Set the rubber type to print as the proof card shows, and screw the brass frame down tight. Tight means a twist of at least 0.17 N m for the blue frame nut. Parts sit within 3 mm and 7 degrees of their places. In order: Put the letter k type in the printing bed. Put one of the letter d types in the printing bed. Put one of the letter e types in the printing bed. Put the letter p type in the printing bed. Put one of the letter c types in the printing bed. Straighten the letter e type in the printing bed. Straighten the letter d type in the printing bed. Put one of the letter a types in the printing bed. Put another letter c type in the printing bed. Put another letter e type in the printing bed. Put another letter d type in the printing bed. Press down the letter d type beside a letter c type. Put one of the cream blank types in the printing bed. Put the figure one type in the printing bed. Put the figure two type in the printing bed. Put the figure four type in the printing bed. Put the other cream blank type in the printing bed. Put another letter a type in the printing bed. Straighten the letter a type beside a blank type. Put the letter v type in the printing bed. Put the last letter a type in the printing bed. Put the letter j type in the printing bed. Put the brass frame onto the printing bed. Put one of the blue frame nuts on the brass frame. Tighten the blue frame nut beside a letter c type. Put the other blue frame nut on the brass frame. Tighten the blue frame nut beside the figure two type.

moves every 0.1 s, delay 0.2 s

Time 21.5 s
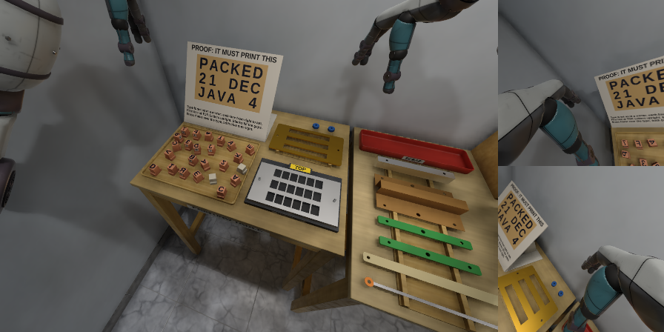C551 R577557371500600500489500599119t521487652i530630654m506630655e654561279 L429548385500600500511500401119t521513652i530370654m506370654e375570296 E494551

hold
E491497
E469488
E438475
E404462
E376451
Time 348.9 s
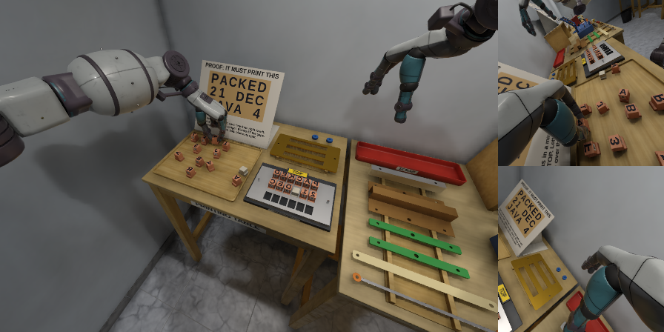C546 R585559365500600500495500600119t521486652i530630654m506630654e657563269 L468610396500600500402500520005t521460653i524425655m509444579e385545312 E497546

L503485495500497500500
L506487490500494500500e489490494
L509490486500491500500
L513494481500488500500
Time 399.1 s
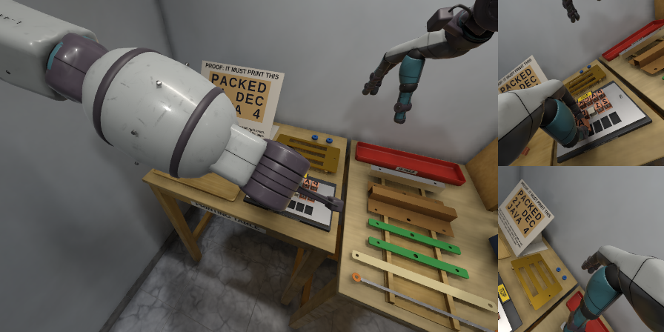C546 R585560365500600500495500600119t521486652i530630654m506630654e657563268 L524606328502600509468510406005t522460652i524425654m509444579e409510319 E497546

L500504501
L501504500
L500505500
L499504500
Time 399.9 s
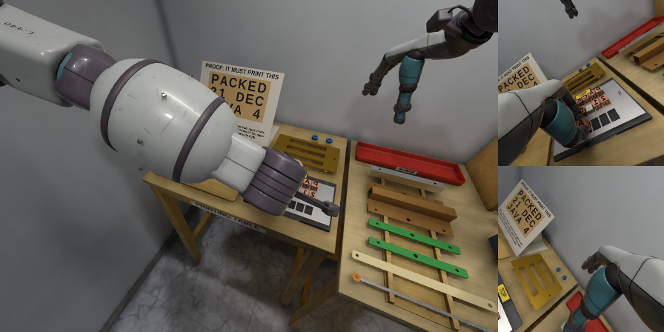C546 R585560365500600500495500600119t521486652i530630654m506630654e657563268 L524610329502600509468510406005t522460652i524425654m509444579e410512320 E497546

hold
L499501500
L499502499
L500502500499499501500
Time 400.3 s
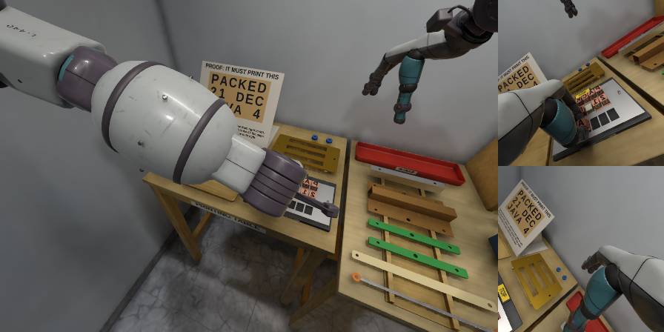C546 R585560365500600500495500600119t521486652i530630654m506630654e657563269 L524611328502600509468510406005t522460652i524425654m509444579e410512320 E497546

L500502501
L500501501498500501500
L500501501
hold
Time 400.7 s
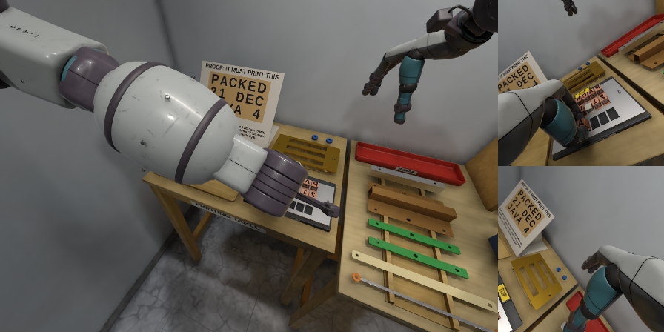C546 R585560365500600500495500600119t521486652i530630654m506630654e657563269 L524611328501600509468509405005t522460652i524425654m509444579e410512321 E497546

L500501500
hold
hold
Lt500491498i501509498
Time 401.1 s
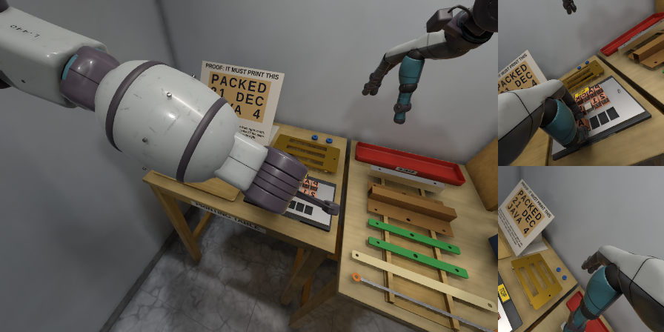C546 R585560365500600500495500600119t521486652i530630654m506630654e657563269 L524612329501600507468507405005t522460652i524425654m509444579e410513321 E497546

Lt500497499i500503499
L500500500t500501500i500500499
Li500499500
hold
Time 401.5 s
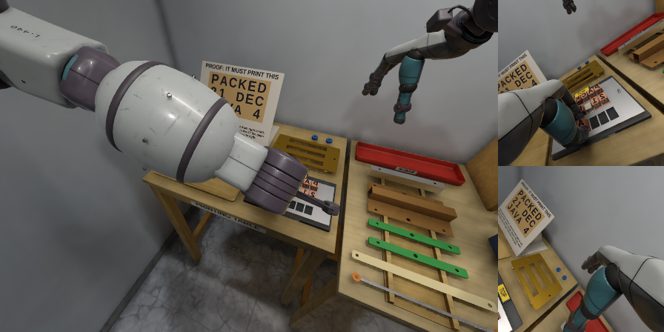C546 R585560365500600500495500600119t521486652i530630654m506630654e657563269 L524612329501600507468507405006t522461653i524425655m509444579e410513321 E497546

Lt500501500i500499500
hold
hold
hold
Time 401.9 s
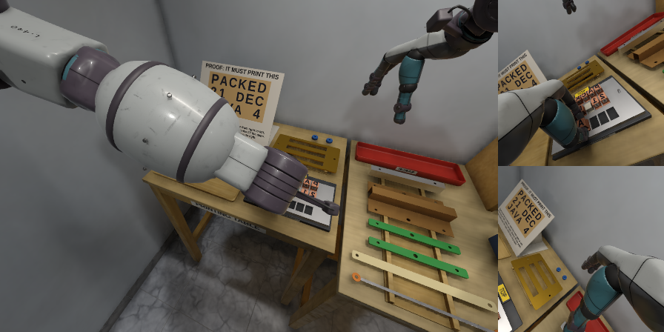C546 R585560365500600500495500600119t521486652i530630654m506630654e657563269 L524612329501600507468507405009t521462653i524423655m509444579e410513321 E497546

hold
hold
hold
hold
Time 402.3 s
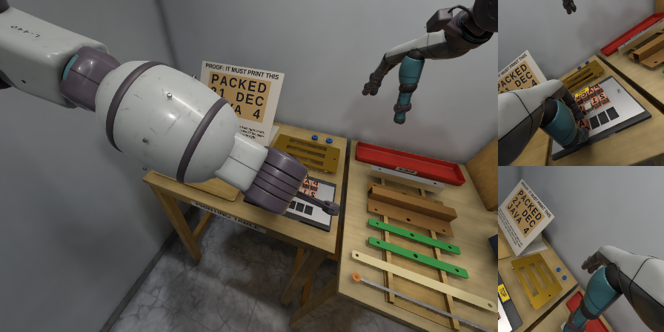C546 R585560365500600500495500600119t521486652i530630654m506630654e657563269 L524612329501600507468507405009t521463653i524423654m509444579e410513321 E497546

L501500499
hold
L500500500
hold
L500499500t501499500
L500498500
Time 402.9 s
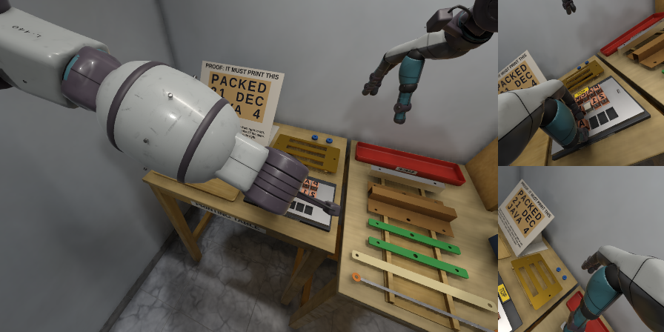C546 R585560365500600500495500600119t521486652i530630654m506630654e657563269 L524612328501600507468507405009t521463653i524423654m509444579e411513321 E497546

L500496500
L500495500
L500493500499500500500
L500492501497500500500e498490497
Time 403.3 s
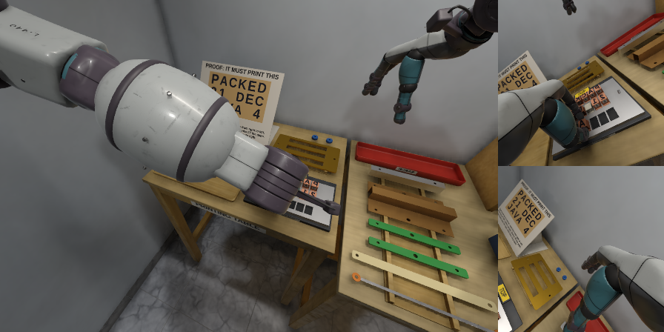C546 R585560365500600500495500600119t521486652i530630654m506630654e657563268 L524611328501600507468507405009t522462653i524423654m509444579e410512320 E497546

L500489502496501501500
L498486503496502501500
L494487504497504500500t500502500i500498500
L488490506498507500500
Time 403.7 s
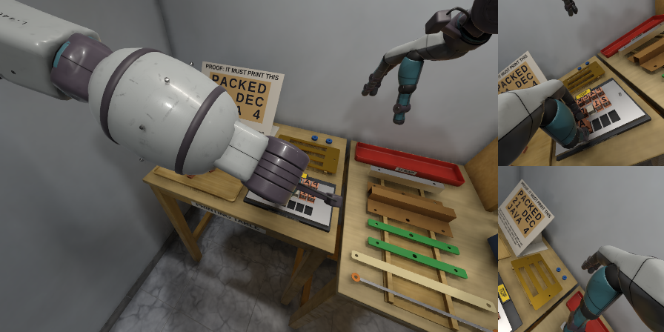C546 R585561365500600500495500600119t521486652i530630654m506630654e657564268 L524608329500600504468504405009t522462653i524423654m509444579e410509319 E497546

L481494509498510500500i500497500m500500501
L477497513498513500500t499502500i499497500m500501506e465495482
L473499516499515500500m500502509
L470500517500517500500t499502500m500503507
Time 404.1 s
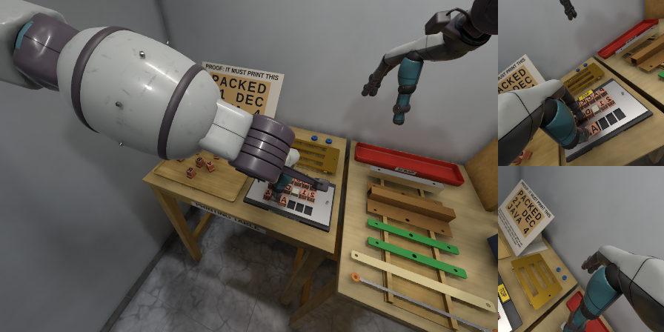C546 R585561365500600500495500600119t521486652i530630654m506630654e657564268 L519604331500600500459500409012t522464653i524421654m509444579e400506315 E497546

L468500517500518500500i500499500m500501505e461496475
L468499518500518499500m500501504
L469499518499518499500m500500503e469496476
L468501517499518500500m500499502e471504479
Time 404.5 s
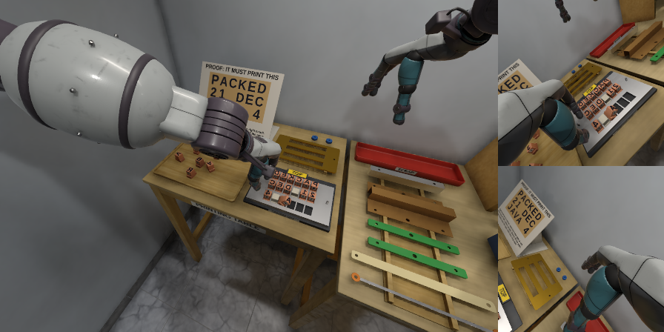C546 R585560365500600500495500600119t521486652i530630654m506630654e657564268 L507603338499600500438500422013t521466653i523418654m509447588e384504306 E497546

L469501517499518500500m500499502
L471500517500517500500e482501485
L473500516500516500500e479517487
L472499516500517500500
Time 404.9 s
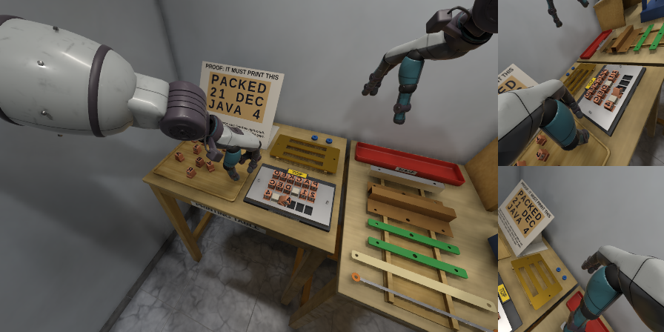C546 R585560365500600500495500600119t521486652i530630654m506630654e657563268 L494603345500600500419499441014t521466653i523417654m509446592e372504297 E497546

L470500516499518500500
L470499518499518500500
L470500518499518500500
L468500517500519500500
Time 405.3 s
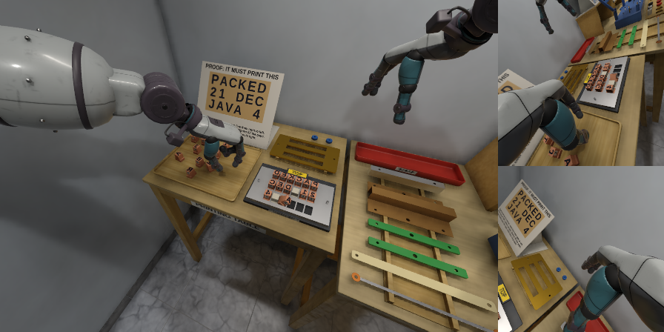C546 R585560365500600500495500600119t521486652i530630654m506630654e657563268 L482603352500600500407500463014t521466653i523417654m509446592e364512291 E497546

L467501516500519500500
L467501518500518500500e498517501
L469501519500518501500
L470500519499519501500
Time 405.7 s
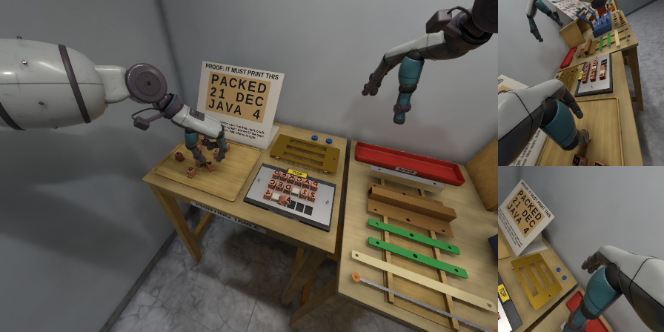C546 R585560365500600500495500600119t521486652i530630654m506630654e657563268 L468602359501600500401501489014t521466653i523417654m509446592e358524289 E497546

L470500519499519501500
L469501518500518502500e510505511
L469501518500518502500
L471502517500517501500
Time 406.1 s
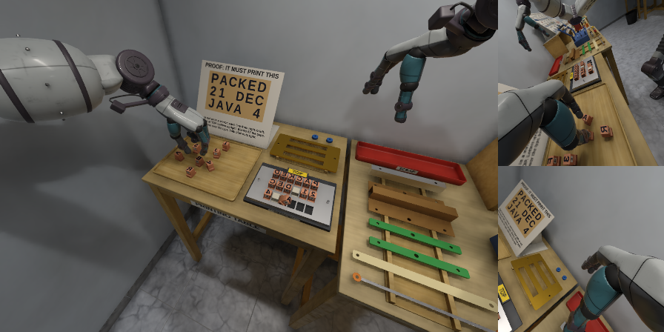C546 R585559365500600500495500600119t521486652i530630654m506630654e657563268 L453602368501600500402501519014t521466653i523417654m509446592e360530291 E497546

L474506515499515502500
L479509512500513502500e512502512
L484510510500510502500
L490510506500506502500
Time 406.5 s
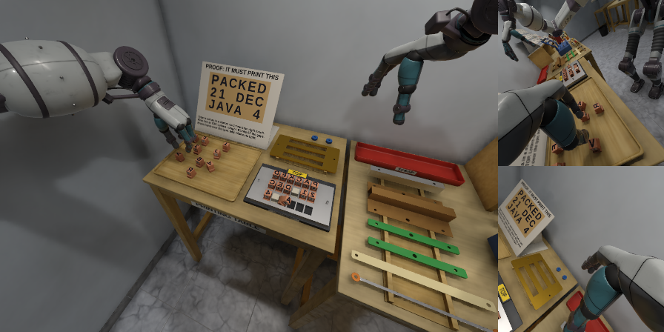C546 R585561365500600500495500600119t521486652i530630654m506630654e657564268 L443604374502600500408502539014t521466653i523417654m509446592e364534295 E497546

L494509503500503502500
L497507501
L500504501500501501500
L501502500
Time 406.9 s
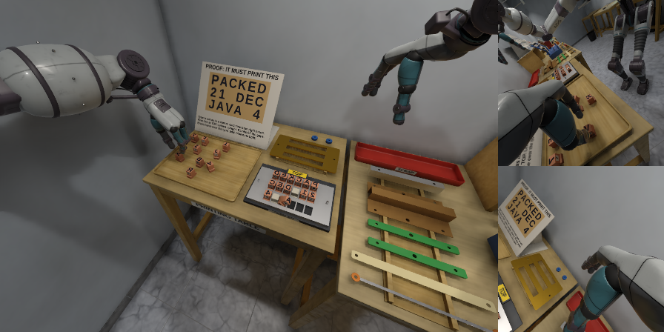C546 R585561365500600500495500600119t521486652i530630654m506630654e657564268 L438608377500600500413501548014t521466653i523417654m509446592e366535298 E497546

hold
hold
L500501500
L499502500
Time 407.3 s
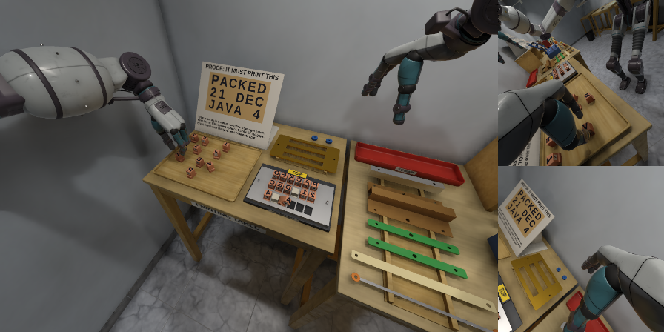C546 R585561365500600500495500600119t521486652i530630654m506630654e657564268 L438609377500600500413500549014t521466653i523417654m509446592e367536298 E497546

L499504499
L500506499
L500508500
L500508501
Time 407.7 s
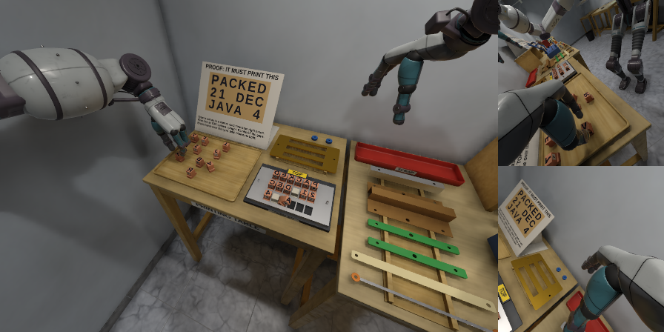C546 R585561365500600500495500600119t521486652i530630654m506630654e657564268 L437610377500600500413500549014t521466653i523417654m509446592e367536298 E497546

L500507500
L501507499
L500506500
L500504500
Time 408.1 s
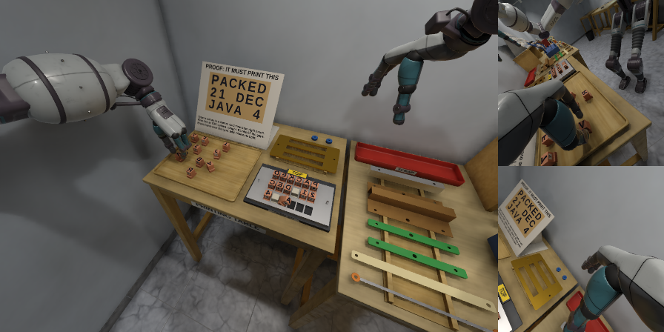C546 R585561365500600500495500600119t521486652i530630654m506630654e657564268 L437613377500600500413500549014t521466653i523417654m509446592e367538298 E497546

hold
L500501500
Lt500497501i500503501e500497500
hold
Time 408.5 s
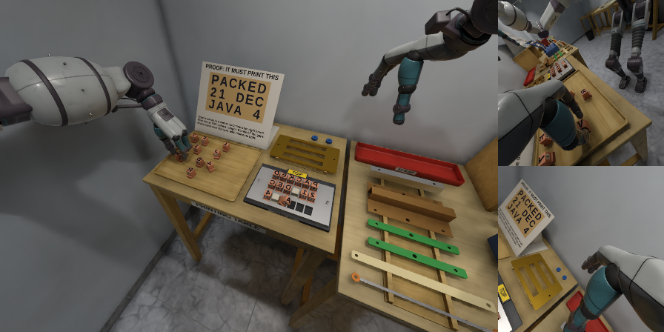C546 R585561365500600500495500600119t521486652i530630654m506630654e657564268 L437615377500600500413500549014t521466653i523417654m509446592e367539298 E497546

Lt500496500i500505500
Lt500495500i501507500
Lt500495500i501507500
Lt500495500i501506500
